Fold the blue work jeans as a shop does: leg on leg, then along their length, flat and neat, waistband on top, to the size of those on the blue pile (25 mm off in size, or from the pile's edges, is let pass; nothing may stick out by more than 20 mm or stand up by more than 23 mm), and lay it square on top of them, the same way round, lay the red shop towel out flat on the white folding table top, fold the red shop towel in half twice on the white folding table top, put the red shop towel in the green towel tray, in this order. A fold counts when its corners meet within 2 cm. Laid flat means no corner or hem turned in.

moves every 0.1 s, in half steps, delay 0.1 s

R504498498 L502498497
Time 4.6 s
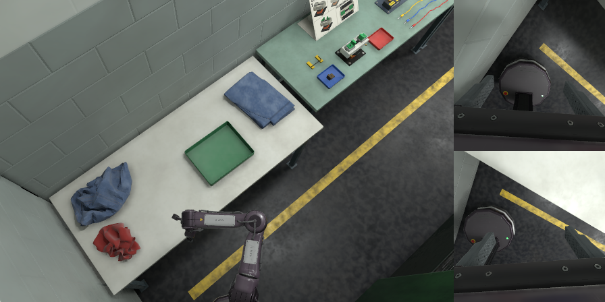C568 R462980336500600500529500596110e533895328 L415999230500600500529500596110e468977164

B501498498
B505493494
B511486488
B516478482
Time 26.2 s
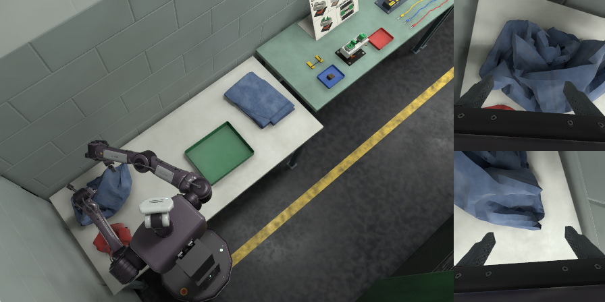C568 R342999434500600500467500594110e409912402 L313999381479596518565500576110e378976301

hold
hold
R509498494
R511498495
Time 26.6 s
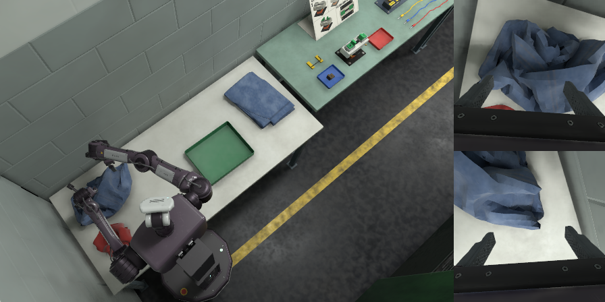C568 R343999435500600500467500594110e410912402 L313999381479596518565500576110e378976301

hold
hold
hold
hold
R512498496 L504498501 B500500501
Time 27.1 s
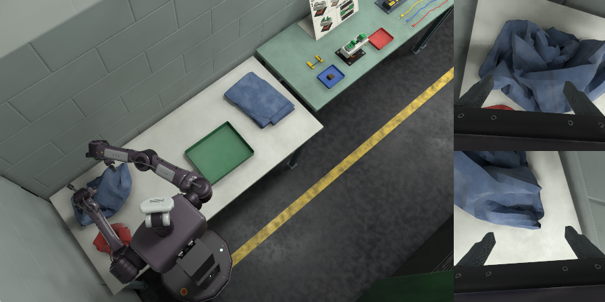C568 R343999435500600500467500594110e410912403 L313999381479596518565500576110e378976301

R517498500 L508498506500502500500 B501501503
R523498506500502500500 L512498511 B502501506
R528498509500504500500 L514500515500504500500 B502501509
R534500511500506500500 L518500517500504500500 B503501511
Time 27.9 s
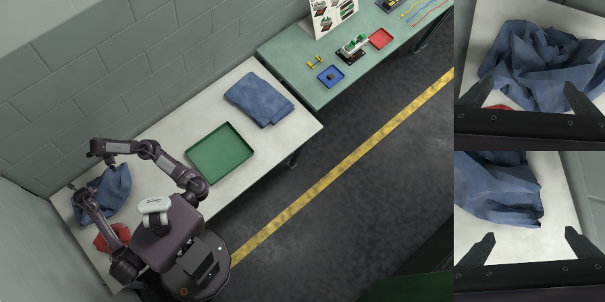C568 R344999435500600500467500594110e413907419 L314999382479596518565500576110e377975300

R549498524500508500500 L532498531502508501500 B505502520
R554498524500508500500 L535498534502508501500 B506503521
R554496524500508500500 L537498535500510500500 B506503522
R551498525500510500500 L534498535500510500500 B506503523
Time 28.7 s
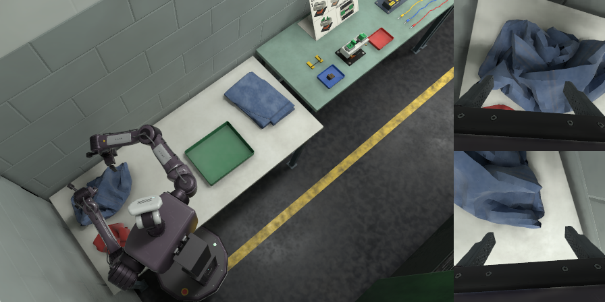C568 R344999435500600500467500594110e413905432 L314999382479596517565501576110e375974298

R544498520500506500500 L530498527500508500500 B505502519
R538498519500506500500 L525498524502508501500 B505502517
R533498515501506498500 L523500520500506500500 B504502515
R530498513501506498500 L520500516500504500500 B503502512
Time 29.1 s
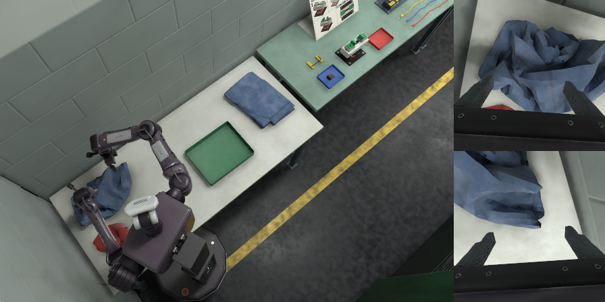C568 R344999434500600500467500594110e413904437 L313999382479596518565500576110e374973298

R523498509500504500500 L515498513500504500500 B503501510
R519498503 L513498509 B502501508
R512498503500502500500 L510498507 B501500505
R507498500
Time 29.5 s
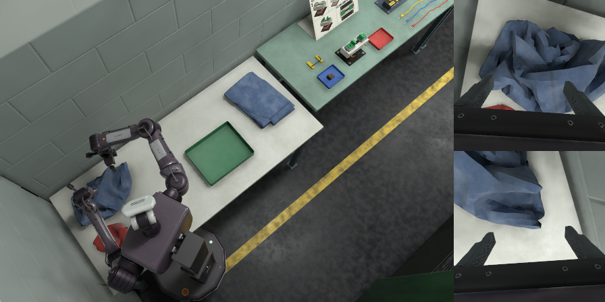C568 R343999434500600500467500594110e412904438 L313999382479596517565500576110e374972297

hold
hold
hold
R495506497500486500470
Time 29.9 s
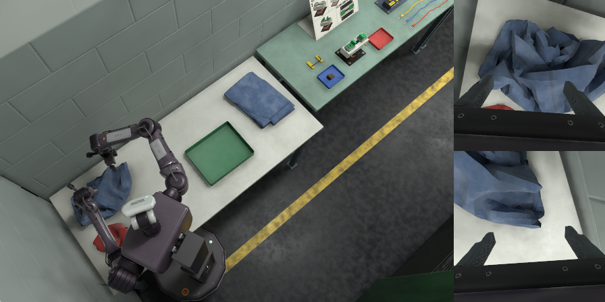C568 R344999435500600500467500594110e412904439 L314999382479596517565500576110e374972297

R489516495500472500500
R487520494500468500500
R486518495500468500500
R485518497502468501500
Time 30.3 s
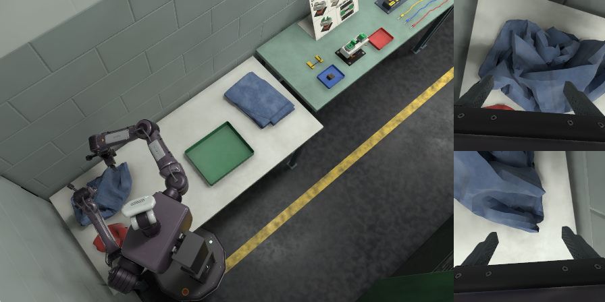C568 R342999434500600500451500587093e410905437 L313999382479596517565500576110e374972297

R486518495502468501500
R487518494500468500500
R487518494500468500500
R487518494502468501500
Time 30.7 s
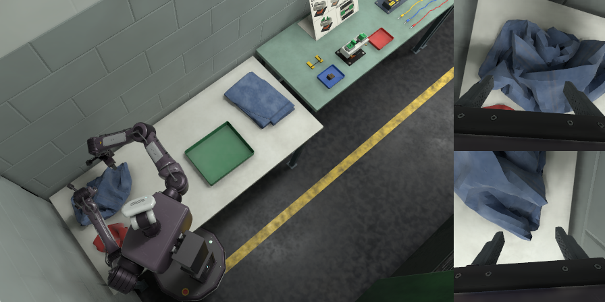C568 R338999434500600500431500573080e405906434 L313999382479596517565500576110e374972297

R487518494502468501500
R487518494500468500500
R487520494500468500500
R487520494500468500500
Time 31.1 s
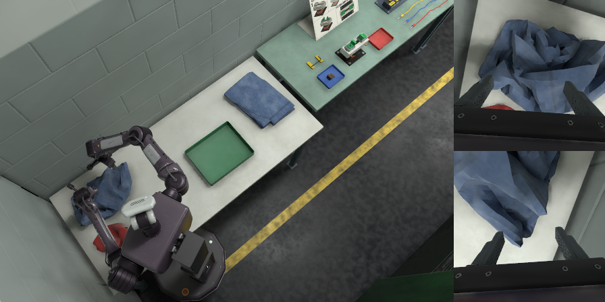C568 R335999433500600500415500553080e401908431 L313999382479596517565500576110e374972297

R488520497500468500500e472508474
R488518497502468501500
R486516495502468501500
R486518493500468500500e479528474
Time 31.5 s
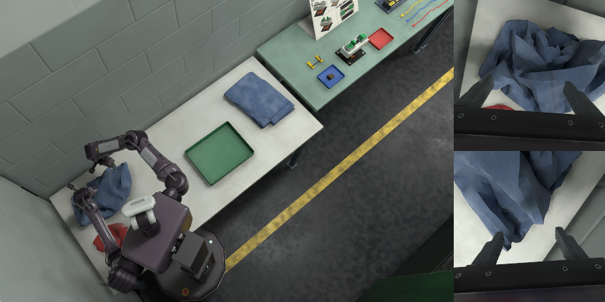C568 R331999433500600500405500530080e396910427 L313999382479596517565500576110e374972297

R486518495500470500500
R492512497500482500500
hold
R504496498502500501500
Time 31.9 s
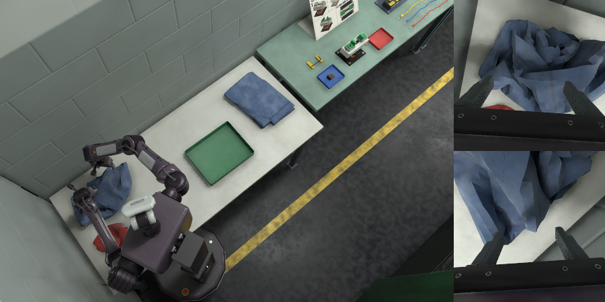C568 R328999432500600500400500510080e392914423 L313999382479596517565500576110e374972297

R504496498
hold
hold
hold
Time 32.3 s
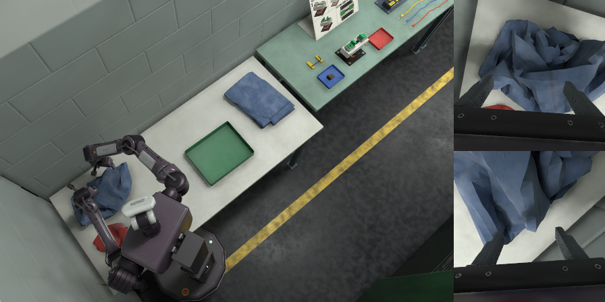C568 R328999432500600500400500510080e393913423 L314999382479596517565500576110e374972297

R501498496
R498498496
R498498496
hold
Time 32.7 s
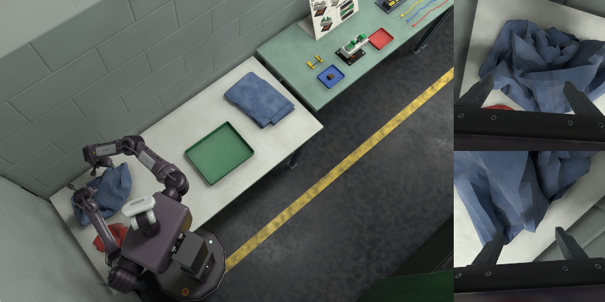C568 R328999432500600500400500510080e392914423 L313999382479596517565500576110e374972297

hold
R501520496
R501546496e484552470
R498556496
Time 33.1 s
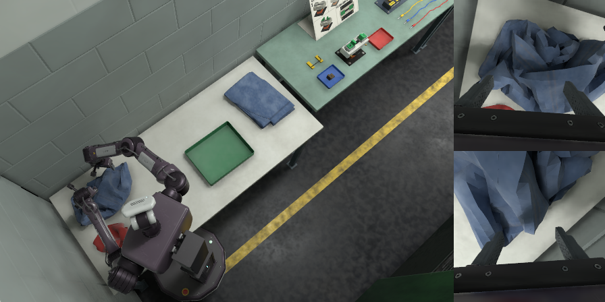C568 R327999432500600500400500510080e392915421 L314999382479596517565500576110e374972297

R495556497
R496554495
R502548494
R503526495
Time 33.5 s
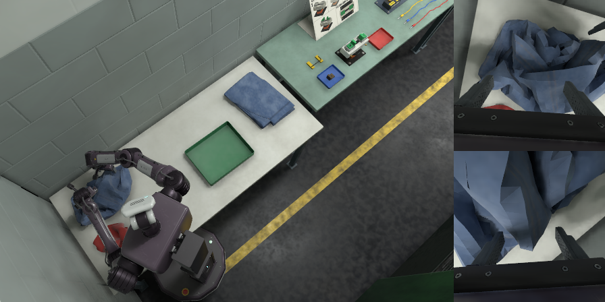C568 R326999432500600500400500510080e388928412 L313999382479596517565500576110e374972297

hold
R504496498
R504496498500500500460
R505496496500500500460
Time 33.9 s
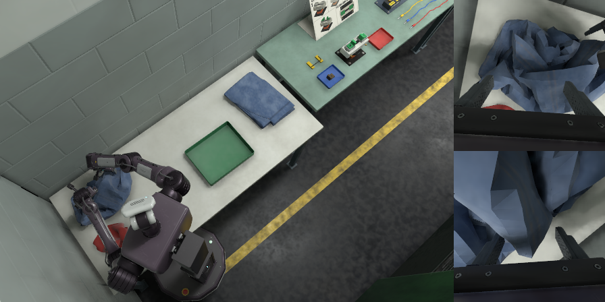C568 R326999432500600500400500510080e387932408 L313999382479596517565500576110e374972297

R505496496500500500460
hold
R508496496502500501460
R508496496502500501460
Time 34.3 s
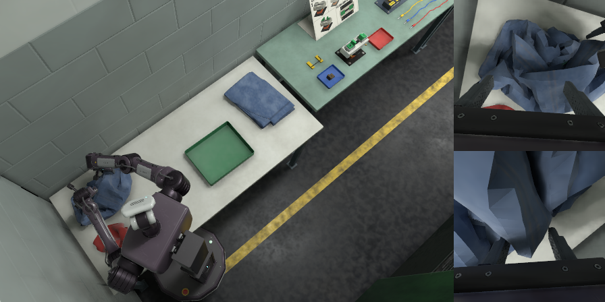C568 R325999432500600500400500510051e387933407 L313999382479596517565500576110e374972297

R507496497500500500490
R505496496500500500490
R505496496500500500490
R505496496500500500490
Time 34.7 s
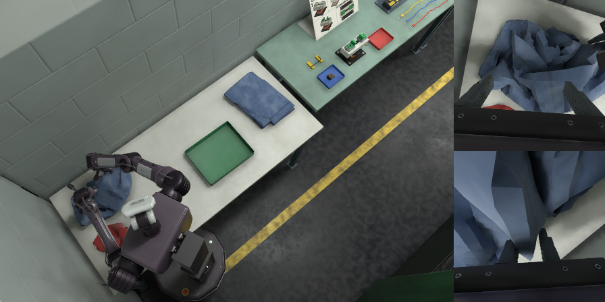C568 R326999431500600500400500510022e387932408 L313999382479596517565500576110e374972297

R506496495500500500490
R507496497500500500490
R506494499500500500490
R505496496500500500491
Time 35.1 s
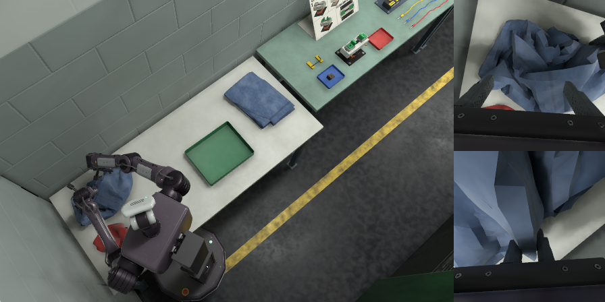C568 R326999432500600500400500510018e387932407 L313999382479596517565500576110e374972297

R505496496502500501491
R506496495502500501491
hold
R507496497500500500495
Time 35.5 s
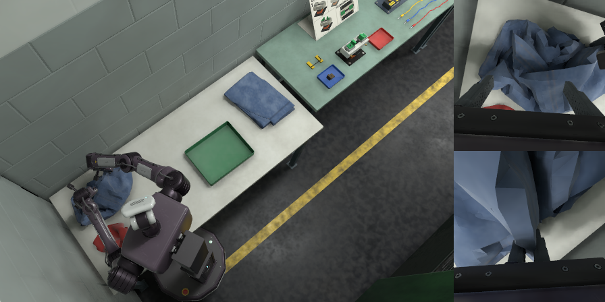C568 R326999431500600501400500510010e387932408 L313999382479596517565500576110e374972297

R505496496500500500495
R505496496500500500495
hold
hold
hold
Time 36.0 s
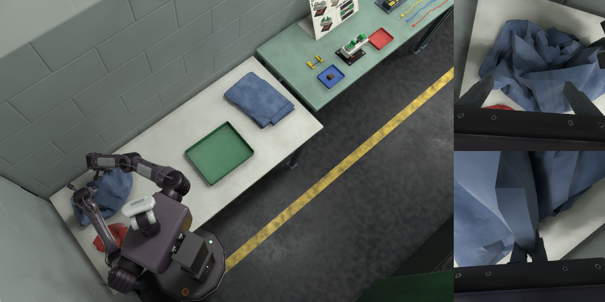C568 R326999432500600500400500510006e387932408 L313999382479596517565500576110e374972297

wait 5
R508494496
hold
hold
R506496495
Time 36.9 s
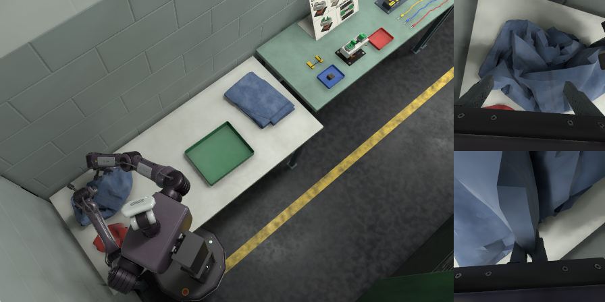C568 R326999432500600500400500510006e387931409 L313999382479596517565500576110e374972297

hold
hold
R512470496500502500500
R516440494500504500500
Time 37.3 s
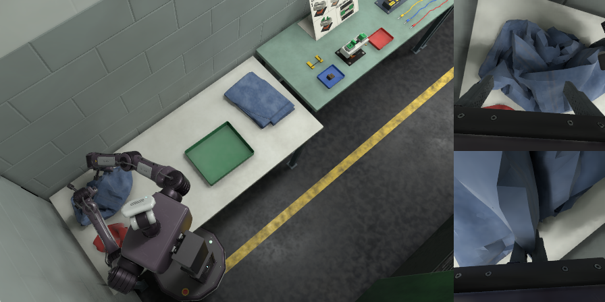C568 R326999431500600500400500510006e387931409 L313999382479596517565500576110e374972297

R515428496500506500500
R514432493
R513434495500504500500 L502498497
R513434495500506500500
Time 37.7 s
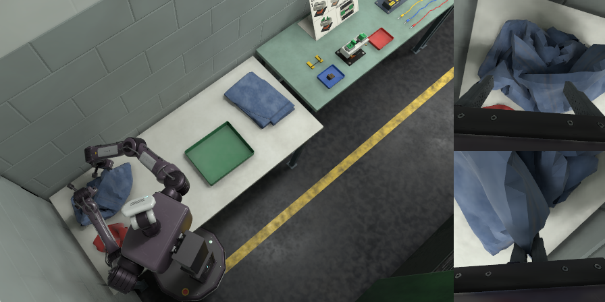C568 R329999431499600501401499514006e395917424 L314999382479596517565500576110e374972297

R514436497e510460521
R514438500498504499500
R517436500498506499500
R523434499500506500500
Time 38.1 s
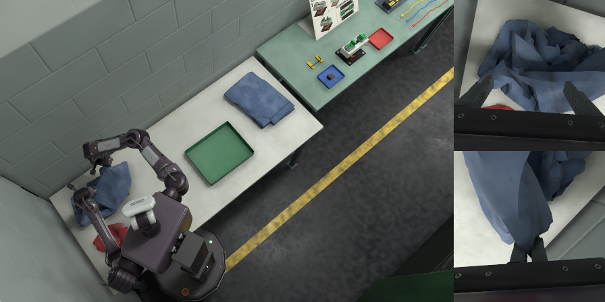C568 R332999431500600500401500517006e398910429 L314999382479596517565500576110e374972297

R532432500502508504500
R538430501504512508500
R544430503505516511500
R548432504505516511500
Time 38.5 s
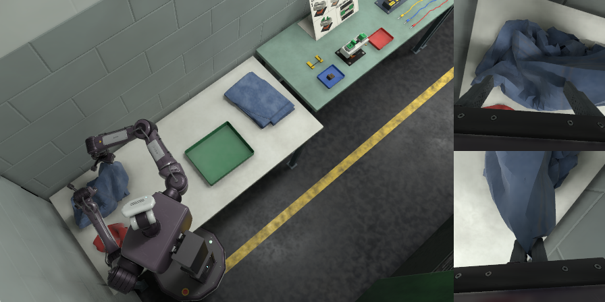C568 R338998432495600503403494524006e409902437 L314999382479596517565500576110e374972297

R547432505505514511500e565470525
R545432509505514511500
R545432509505516511500
R549432506505516511500
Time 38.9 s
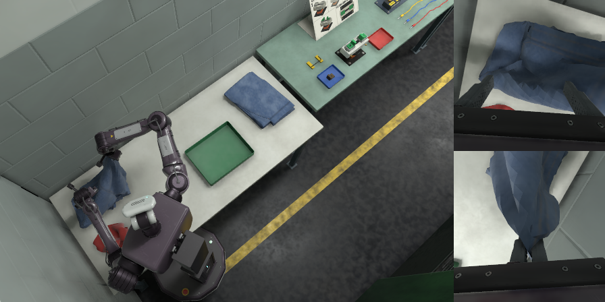C568 R350981434486599509408483536006e430895444 L314999382479596517565500576110e374973298

R549430506505514511500e564480509
R547426505505514511500e560470504
R545426504505514511500e558472500
R547428503505514511500e558476496
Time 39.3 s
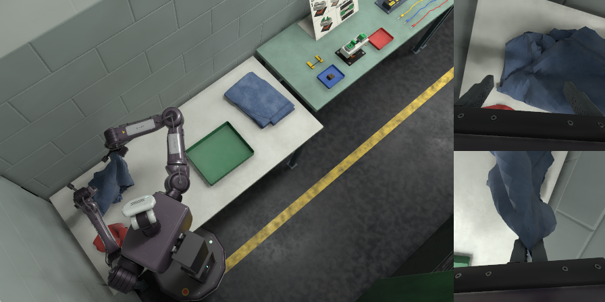C568 R359967436479597514414475544006e441891446 L314999382479596517565500576110e374972297

R545430504505516511500e558478493
R545432504505516511500
R541438504505514511500e551494493
R540442505504512508500e547484488
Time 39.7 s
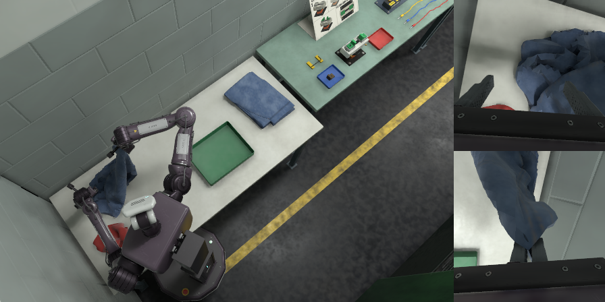C568 R370951438472594522423465553006e459887445 L314999382479596517565500576110e374972297

R538442504504512508500e547476484
R537444506504512508500e548474482
R536448507504510508500e548474479
R525464502503506507500e532482485
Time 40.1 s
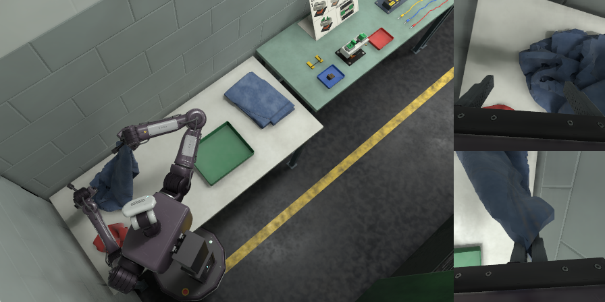C568 R378940440469591527430459558006e470882440 L313999382479596517565500576110e374972298

R510484500
R501494498
hold
hold
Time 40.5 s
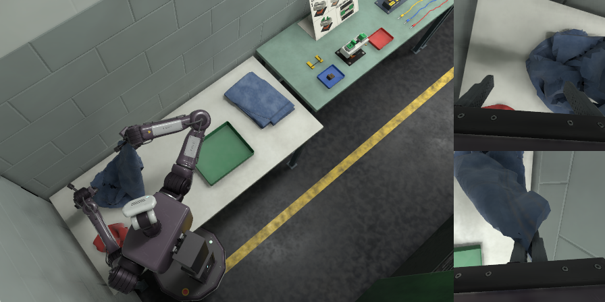C568 R379939440468591528431458559006e471882440 L314999382479596517565500576110e374971298

hold
R502496494
hold
R501496496
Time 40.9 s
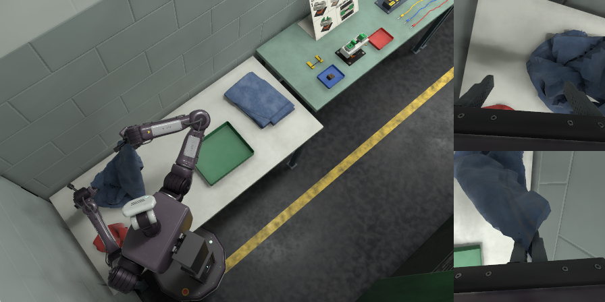C568 R379939440468591528431457559006e471882440 L314999382479596517565500576110e374972297

hold
hold
R501496496
hold
hold
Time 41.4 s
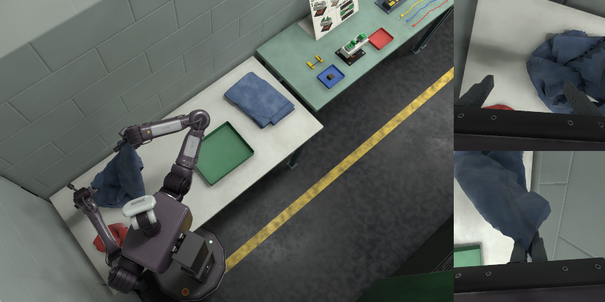C568 R379939440468591528431458559006e471881440 L314999382479596517565500576110e374972297

hold
hold
hold
hold
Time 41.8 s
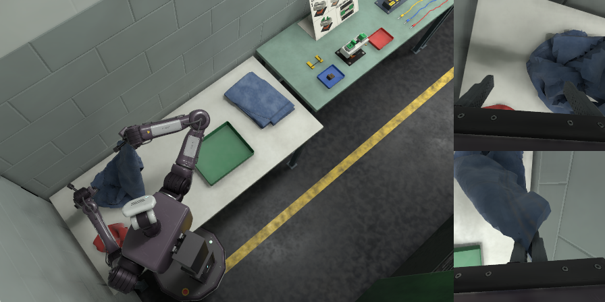C568 R379939440468591528431457559006e471881440 L314999382479596517565500576110e374972297

hold
hold
hold
hold
hold
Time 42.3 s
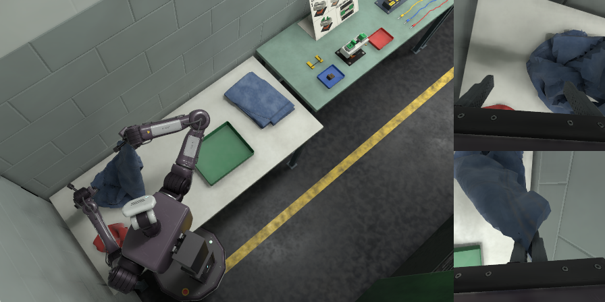C568 R379939440468591528431457559006e471881440 L314999382479596517565500576110e374972297

R499496494 L499498494
R495496494 L496498492 B499499498
R488496492 L491498489500498500500 B497498496
R484496492499498502500 L487498487 B496498495
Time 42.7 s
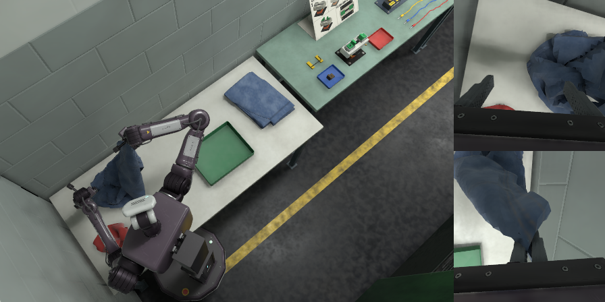C568 R378939440468591528431458559006e471880440 L313999382479596517565500576110e374972298

R481496489 L486498485500498500500 B495497494
R477494487500498500500 L482498483500496500500 B494496492
R470494487500496500500 L477498480500496500500 B494496491
R466496486499496502500 L474498475502496501500 B493495490
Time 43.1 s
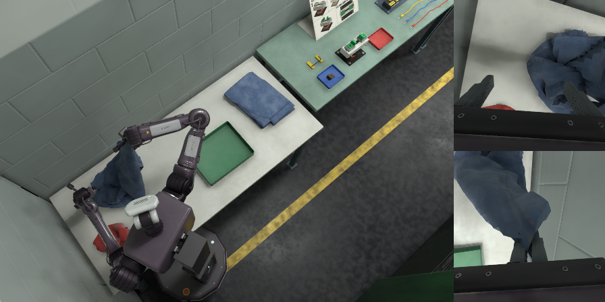C568 R379939440468591528431458559006e472875439 L313999382479596517565500576110e375971299

R461496483499496502500 L470498473502494501500 B492495488
R459496482500494500500e457464488 L469498471500494500500 B491494487
R457496481500494500500 L465498469500494500500 B490494486
R453494480501494503500 L462498467500494500500 B489493486
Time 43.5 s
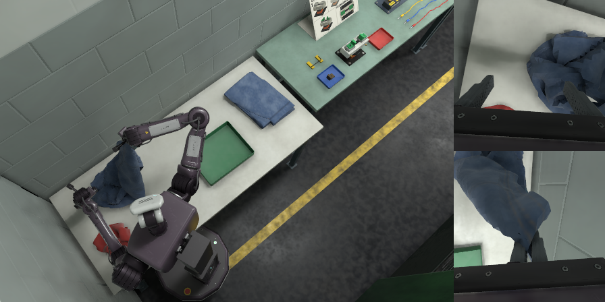C568 R378939440469591528431458559006e472868436 L313999382479596518564500577110e377972300

R449494480501494503500 L460496466500494500500 B489493485
R445496477499494502500 L459498465500494500500 B488492483
R441496477499492502500 L457500464500494500500 B488492482
R441496477500492500500 L456498461499492502500 B487492482
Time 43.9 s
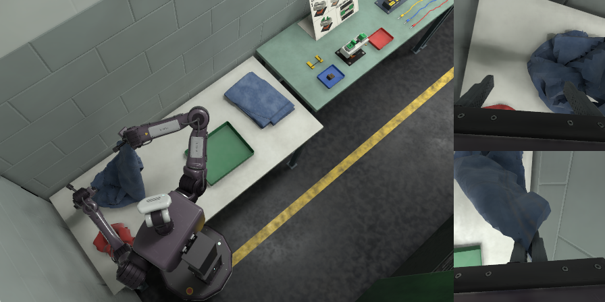C568 R378939440468591528431458559006e473863433 L313999381479596517564500576110e381971303

R439496476500492500500e434480484 L455498460499492502500 B487492482
R438496475499492502500 L452498457502492501500 B487491482
R438494475501492503500 L452498457502492501500 B486491481
R436496476501492503500 L450498459500492500500 B486491480
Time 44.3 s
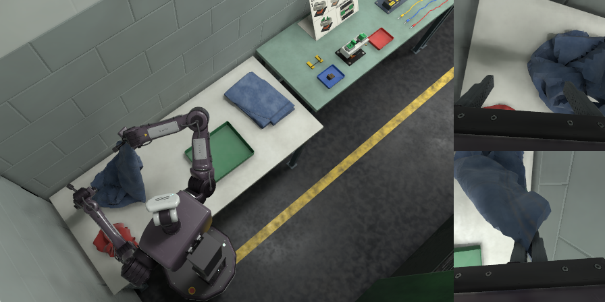C568 R378939440468591527431458559006e473858429 L313999381479596518564500577110e385971306

R435496475500494500500 L450498459500492500500 B486491480
R435496475500494500500e431494480 L453498459500492500500 B486491481
R435496475499492502500 L452498457500492500500 B486492481
R438496475499492502500 L452496457500492500500 B486492481
